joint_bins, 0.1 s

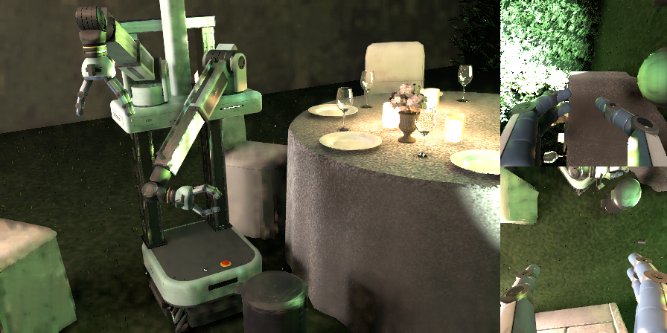R joints 25 111 251 0 -111 -80, 618 -438 1127, 0 0 -100, 58 81 0, 126, tips 0 -75 146, 12 74 147, -12 74 147. L joints -56 54 245 -72 -101 130, 491 -81 710, 59 80 -12, -7 -10 -99, 36, tips 0 27 145, 12 -26 146, -12 -26 146. Torso joints 625. Camera 1989 -645 1430, -85 40 -35, 44 90 -5

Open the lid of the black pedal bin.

128 128 128 128 128 128 255 128 128 128 128 128 128 128 128 128 128 128 130 127 127 128 81 128 128 128 128 128 128 128 128 128 128
